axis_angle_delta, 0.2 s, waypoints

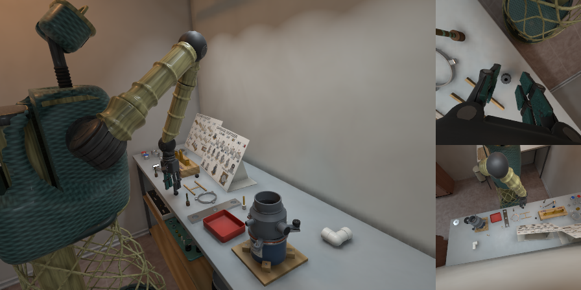R 427 60 63, 0 0 -100, -40 92 0, 42. Base. Camera -88 -1032 667, 57 75 -32, 78 -62 -7

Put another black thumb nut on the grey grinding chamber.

position: 0.0 -0.2 -1.0
base: 0.0 0.0 0.0
